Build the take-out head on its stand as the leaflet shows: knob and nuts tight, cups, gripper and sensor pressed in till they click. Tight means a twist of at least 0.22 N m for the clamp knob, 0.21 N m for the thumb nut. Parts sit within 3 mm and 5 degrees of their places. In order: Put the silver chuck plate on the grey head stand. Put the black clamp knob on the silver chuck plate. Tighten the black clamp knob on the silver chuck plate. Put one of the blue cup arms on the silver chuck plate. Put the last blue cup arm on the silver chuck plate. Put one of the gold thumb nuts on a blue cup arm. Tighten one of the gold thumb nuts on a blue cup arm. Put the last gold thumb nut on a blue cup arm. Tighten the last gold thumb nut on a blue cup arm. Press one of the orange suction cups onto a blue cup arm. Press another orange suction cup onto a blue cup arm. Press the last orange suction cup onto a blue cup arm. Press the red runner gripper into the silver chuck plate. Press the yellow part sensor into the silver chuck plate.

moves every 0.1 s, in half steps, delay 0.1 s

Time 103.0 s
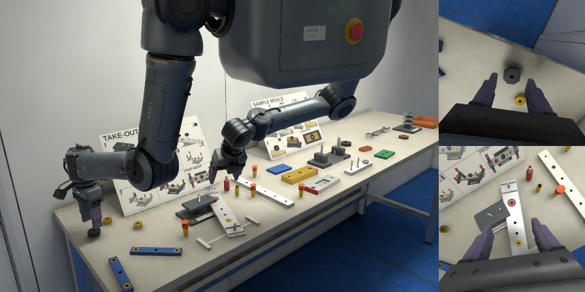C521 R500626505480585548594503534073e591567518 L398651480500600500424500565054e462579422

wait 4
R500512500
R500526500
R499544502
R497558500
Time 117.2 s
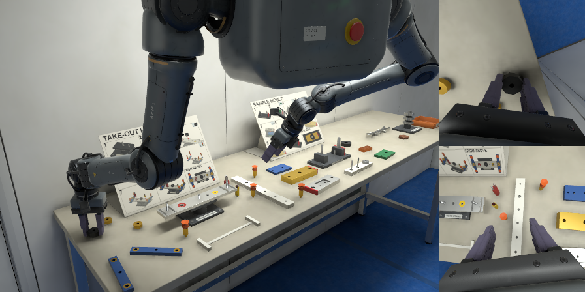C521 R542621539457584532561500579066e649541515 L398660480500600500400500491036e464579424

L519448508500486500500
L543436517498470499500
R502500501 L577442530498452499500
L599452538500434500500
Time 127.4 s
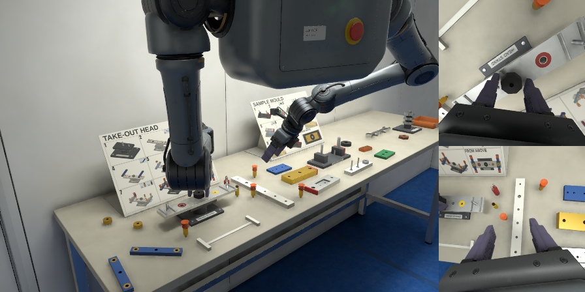C521 R542621539457584532561500579066e649541515 L479644511500600500400500500048e483581422

L500500500500398500500
L500500500500400500500
L500500500500400500500
L500500500499400502500
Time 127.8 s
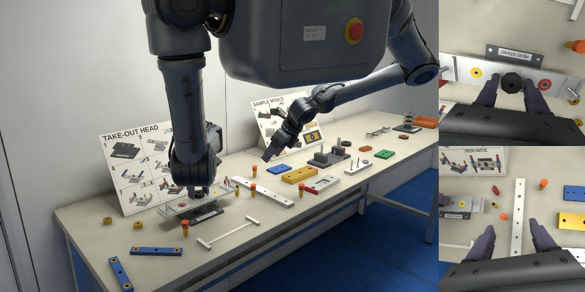C521 R542621539457584532561500579066e649541515 L479644511501600500430501429048e485581426

L502500501499400502500
L500500500500398500500
L500500500500398500500e510496516
L500500500500400500500e501498508
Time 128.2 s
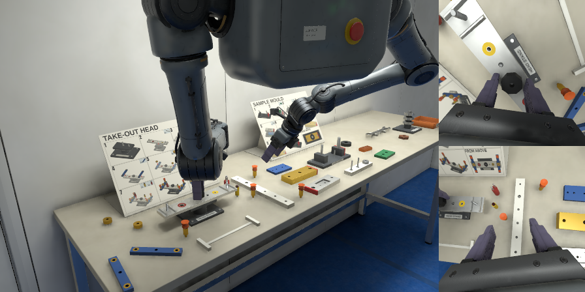C521 R542621539457584533561500579066e649541515 L479644511500600501501500400048e488580431

L497500500500400500500e499500504
L500500500500400500500e497500500
L500500500500406500500e497500497
L500500500500442500500
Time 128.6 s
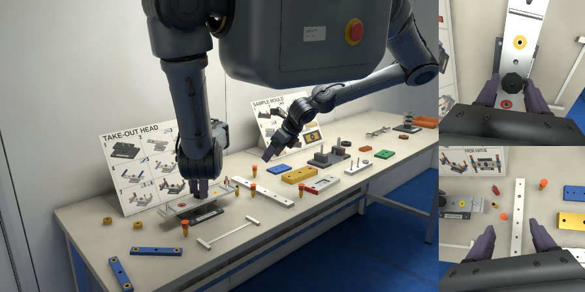C521 R542621539457584532561500579066e649541515 L479644512500600500570500429048e488580432

hold
L502500501500498500500
L500500500500500500460
L500500500500500500460
L500500500500500500460
hold
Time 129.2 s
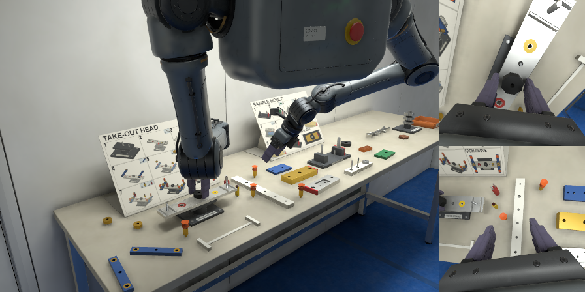C521 R542621539457584532561500579066e649541515 L479644512500600500581500442048e488579433

hold
L500500500500500500462
hold
hold
L500500500500544500500
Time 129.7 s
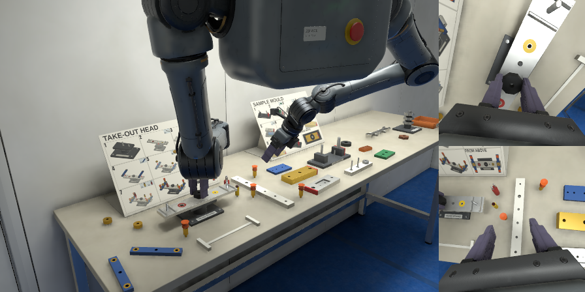C521 R542621539457584532561500579066e649541515 L479644512500600500581500442036e488579433

L500500500500588500500
L500500500500602500500
L499500502500598500500
L499500502500574500500
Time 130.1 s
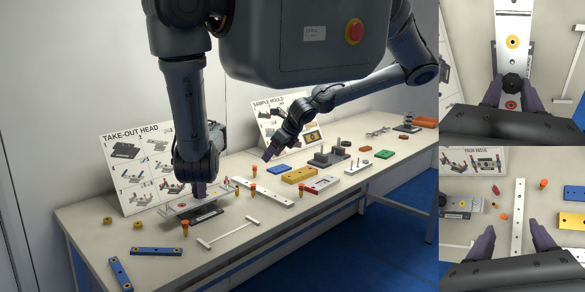C521 R542621539457584532561500579066e649541515 L479644511500600500542500409036e486580429

L499500502500548500500
L499500502500538500500
L499500502500534500500
L499500502500534500500
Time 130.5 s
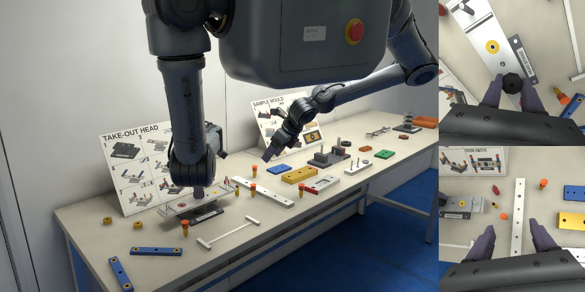C521 R542621539457584532561500579066e649541515 L479644511500600500499500400036e484581426

L499500502500534500500
L499500502500534500500
L499500502500534500500
L499500502500534500500
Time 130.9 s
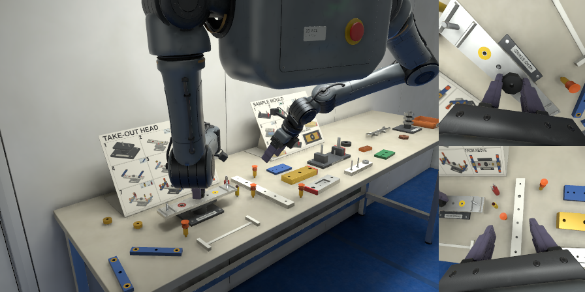C521 R542621539457584532561500579066e649541515 L479644511500600500473500404036e484581425

L499500502500534500500
L499500502500534500500
L499500502500538500500
L499500502500562500500
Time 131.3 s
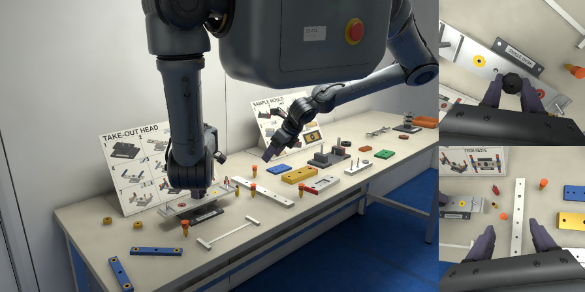C521 R542621539457584532561500579066e649541515 L479644511500600500449500414036e483581423

L499500502500584500500
L499500502500572500500
L500500500500472500500
hold
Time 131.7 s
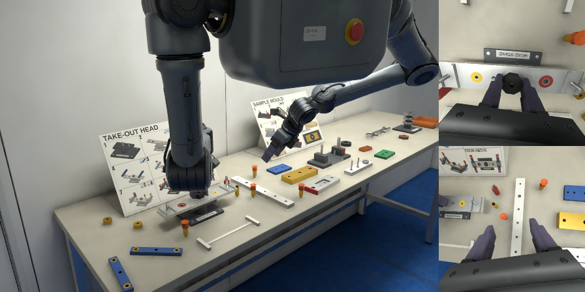C521 R542621539457584532561500579066e649541515 L479644511500600500413500450036e483582422

hold
hold
hold
L499500502500546500500
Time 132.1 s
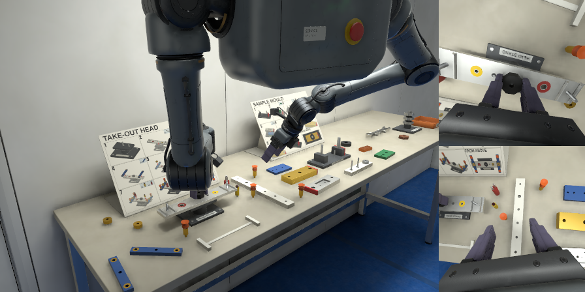C521 R542621539457584532561500579066e649541515 L479644511500600500427500431036e483582422

L499500502500592500500
L499500502500606500500
L499500502500602500500
L499500502500576500500
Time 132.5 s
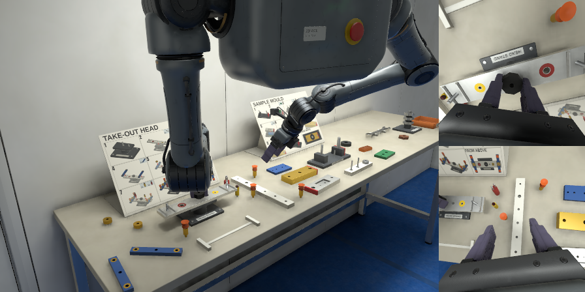C521 R542621539457584532561500579066e649541515 L479644511500600500401500489036e482582421

L500500503500550500500
L500500503500538500500
L500500503500536500500
L500500503500536500500
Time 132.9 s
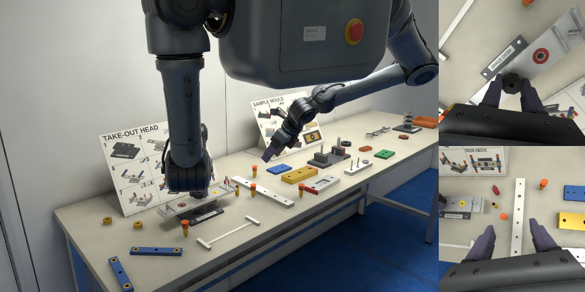C521 R542621539457584532561500579066e649541515 L479644511500600500404500527036e482582421

L500500503500536500500
L500500503500536500500
L500500503500536500500
L500500503500536500500
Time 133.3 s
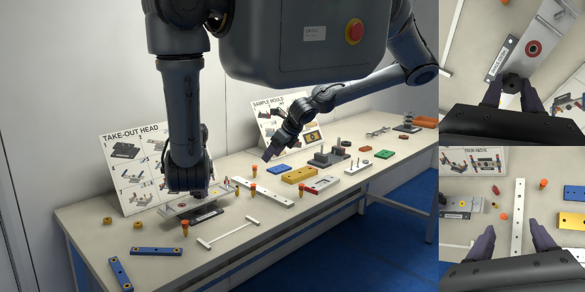C521 R542621539457584532561500579066e649541515 L479644511500600500415500552036e482582422

L500500503500536500500
L500500503500536500500
L500500503500542500500
L500500503500566500500
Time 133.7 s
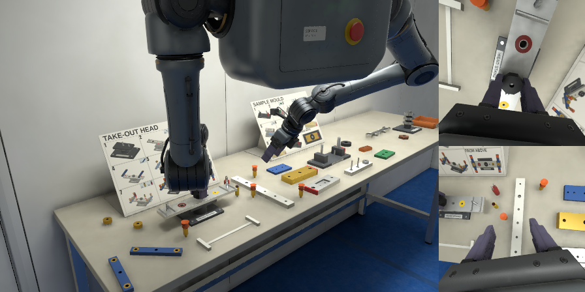C521 R542621539457584532561500579066e649541515 L479645511500600500433500574036e481582422

L500500503500594500500
L500500503500606500500
L502500501500602500500
L502500501500576500500
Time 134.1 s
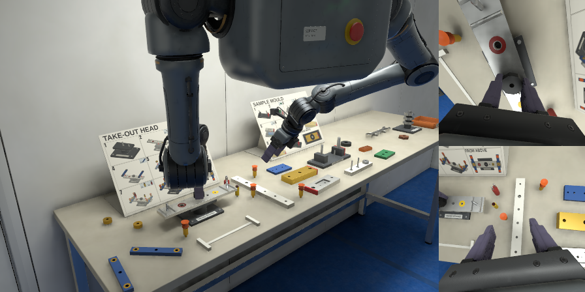C521 R542621539457584532561500579066e649541515 L479645511500600500496500600036e480581425

L502500501500550500500
L502500501500540500500
L502500501500536500500
L502500501500536500500
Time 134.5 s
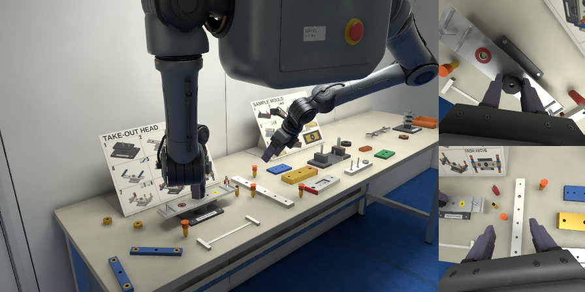C521 R542621539457584532561500579066e649541515 L479645511500600500535500594036e479581427

L502500501500540500500
L502500501500566500500
L502500501500592500500
L502500501500604500500e479494519
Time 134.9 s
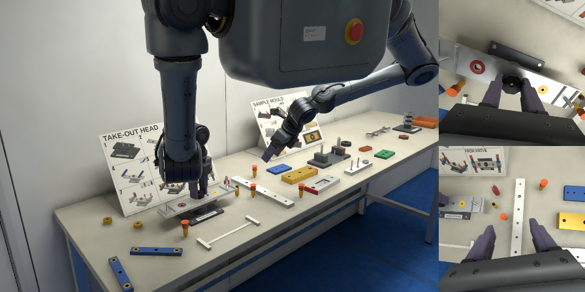C521 R542621539457584532561500579066e649541515 L479645512500600500571500570036e477580430

L502500501500608500500e488496508
L502500501500608500500e496500502
L502500501500606500500e500502500
L502500501500606500500e495500503
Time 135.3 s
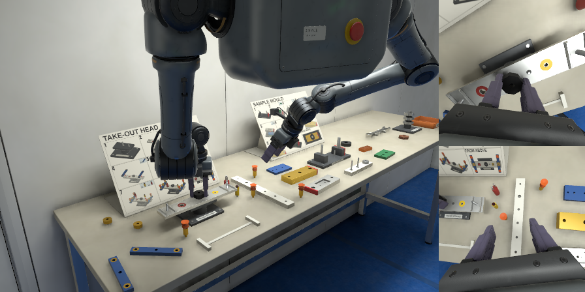C521 R542621539457584532561500579066e649541515 L479645512500600500600500495036e474579432

L502500501500600500512e489498507
L502500501500560500500
L500500500500520500500
hold
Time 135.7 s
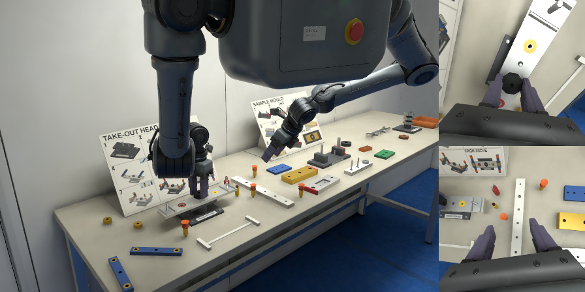C521 R542621539457584532561500579066e649541515 L479645512500600500581500442036e473579433

hold
L500500500
L500500500500492500500
L500500500500456500500
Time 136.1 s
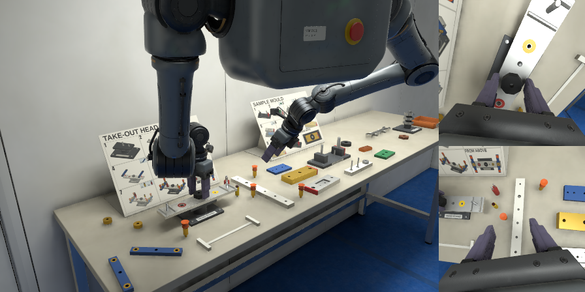C521 R542621539457584532561500579066e649541515 L479645512500600500581500442048e473579434

L500500500500416500500
L500500500500402500500
L500500500500400500500
L500500500502398501500
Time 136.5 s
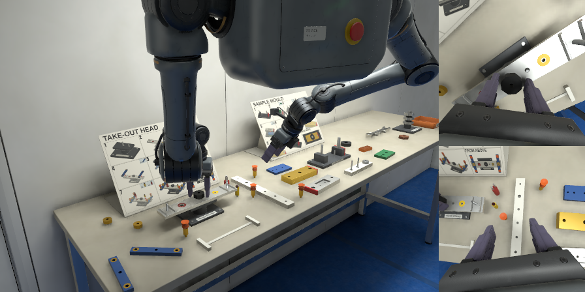C521 R542621539457584532561500579066e649541515 L479645512500600500600500500048e477580430

L500500500502398501500
L498500499500400500500
L500500500500400500500
L500500500500400500500
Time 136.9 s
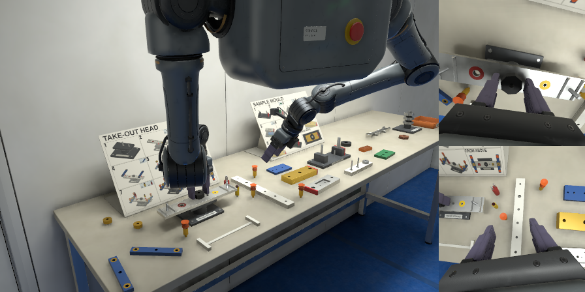C521 R542621539457584532561500579066e649541515 L479645512500600500570500571048e480581425

L500500500499400502500
L500500500499400502500
L500500500502400501500
L500500500502400501500
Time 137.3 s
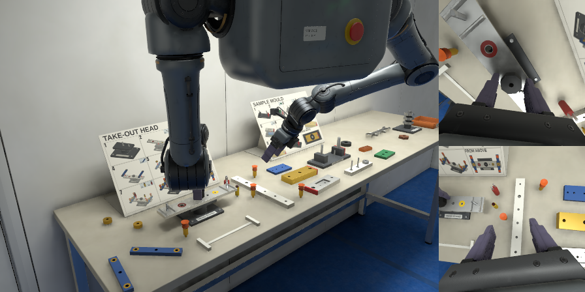C521 R542621539457584532561500579066e649541515 L479645512500600499500501600048e481581423

L500500500500400500500
L500500500500400500500
L501500498500404500500
L500500500500428500500
